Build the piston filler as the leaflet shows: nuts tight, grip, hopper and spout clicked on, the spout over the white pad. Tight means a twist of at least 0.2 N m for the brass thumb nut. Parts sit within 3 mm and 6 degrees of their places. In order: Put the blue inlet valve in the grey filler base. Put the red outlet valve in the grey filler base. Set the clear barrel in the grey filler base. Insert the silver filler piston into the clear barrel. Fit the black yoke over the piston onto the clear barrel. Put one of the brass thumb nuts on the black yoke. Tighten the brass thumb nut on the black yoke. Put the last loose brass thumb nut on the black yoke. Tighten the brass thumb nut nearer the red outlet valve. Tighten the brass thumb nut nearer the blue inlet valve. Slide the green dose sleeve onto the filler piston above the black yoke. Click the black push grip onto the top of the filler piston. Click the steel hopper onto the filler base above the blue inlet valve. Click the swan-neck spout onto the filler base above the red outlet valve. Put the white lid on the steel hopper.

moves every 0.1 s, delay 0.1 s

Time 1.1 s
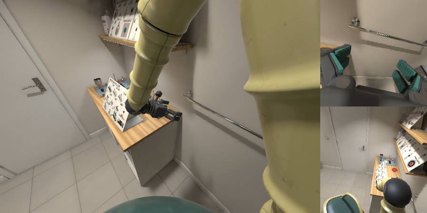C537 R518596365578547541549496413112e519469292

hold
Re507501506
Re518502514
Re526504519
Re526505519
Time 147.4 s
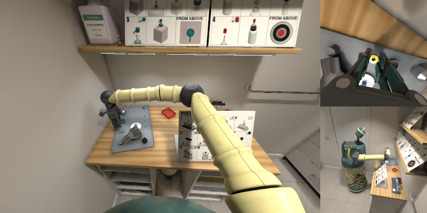C537 R425643385500600501481499598022e543566360

R553486507499492500500
R560486508499491500500
R564486508499490499500
R565485508499490499500e559495494
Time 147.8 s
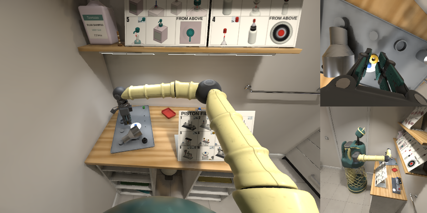C537 R447638388500600501469499595022e566561359

R565486509499490499500
R565489509499490499500
R565490507500490499500
R565491506500490500500
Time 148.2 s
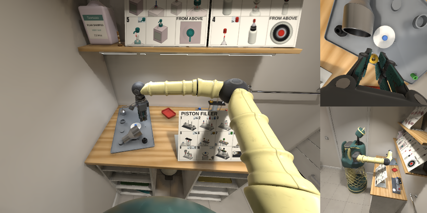C537 R475632392500600500455500589022e592559354

R565491506499490500500e555500480
R565490507499490499500e552500478
R565490507500490499500e550501476
R565490507500490499500
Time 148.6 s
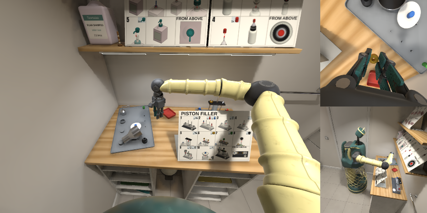C537 R503628395500600500442500581022e616559344

R565491508499490500500
R565491508499490500500
R565491507500490499500
R565490507500490499500e539502469
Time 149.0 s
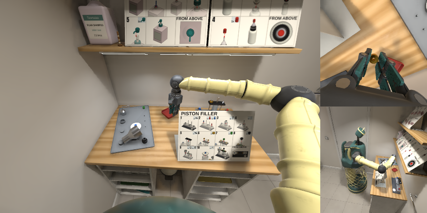C537 R531624398499600500430500572022e635559332

R564488507500490499500e536503469
R565489507500490499500e533502469
R564489508500489499500e530502470
R563490508500489500500e526503472
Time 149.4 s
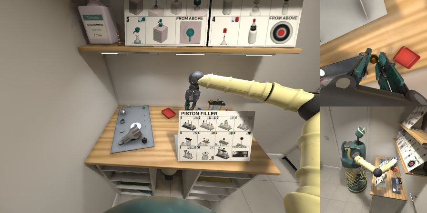C537 R560620401499600500420500560022e650560318

R564490508500490499500e524501472
R564490507500490499500e522503473
R564490507500490499500
R563491508500490499500
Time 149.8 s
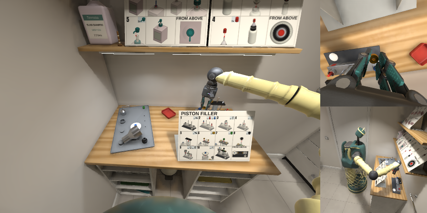C537 R588615404499600500411499547022e660561306

R563491511500489499500
R557491515500489499500
R550491520500490499500
R538492525500491499500e495501508
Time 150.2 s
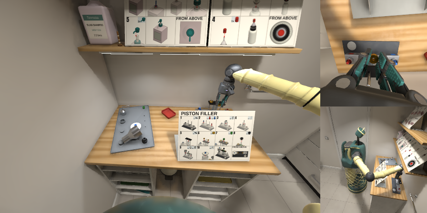C537 R614612410499600499405500532022e663561301

R526493527501491499500
R513497524501493499500
R504499519501496499500
R499500512501498499500
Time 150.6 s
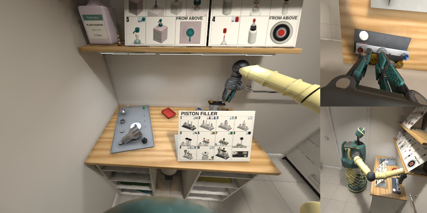C537 R625610420499600499402500521022e660561306

R497500507
R498500503
hold
hold
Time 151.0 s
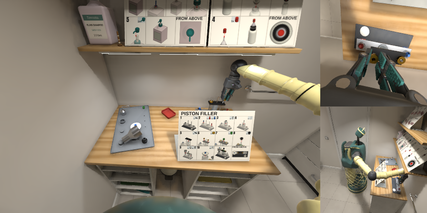C537 R625610423500600500402500520022e659561308

hold
hold
hold
R498499499
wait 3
